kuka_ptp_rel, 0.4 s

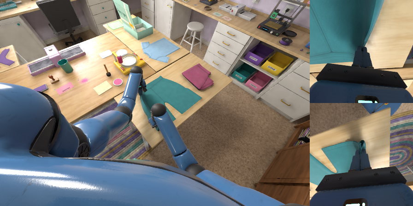R joints -46 13 94 -1 -103 -5, 390 105 64, 6 4 -100, -78 63 -2, 6. L joints 10 31 62 0 -93 31, 611 309 44, 0 -1 -100, -66 75 -1, 4. Torso joints 673. Base. Head 18 58. Camera 96 22 824, 50 16 -85, 31 -95 0

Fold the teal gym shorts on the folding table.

R: PTP_REL {A1 2.52, A2 0.37, A3 7.45, A4 -0.42, A5 -4.03, A6 -4.20}
R: GRIP(7.2)
L: PTP_REL {A1 -0.99, A2 1.66, A3 1.96, A4 0.47, A5 -3.52, A6 4.30}
L: GRIP(1.1)
